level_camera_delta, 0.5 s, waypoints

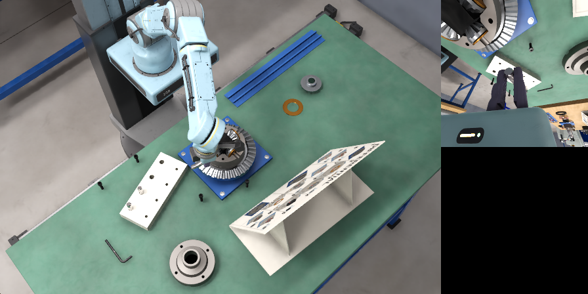R -91 1281 676, -7 100 6, 33 8 -94, 13. Base. Camera 1453, -3 87 49, 100 4 0

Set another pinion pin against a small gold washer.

R552503507491564522496 B500500500
